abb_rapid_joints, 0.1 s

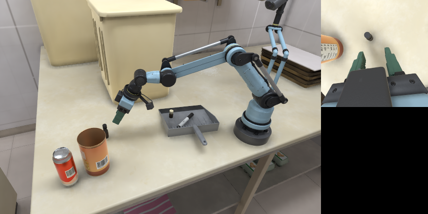R joints -27 45 110 -5 64 11, 548 259 112, 43 13 -89, 29 -96 0, 48. Camera 148 846 664, 28 -76 -58, -93 -37 4
MoveAbsJ [-27.0,44.6,109.8,-5.4,63.6,11.4], vmax, fine, tool0;
g_MoveTo 48.4;

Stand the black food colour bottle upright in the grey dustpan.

MoveAbsJ [-27.2,51.0,108.7,-4.2,63.4,8.9], vmax, fine, tool0;
g_MoveTo 49.0;
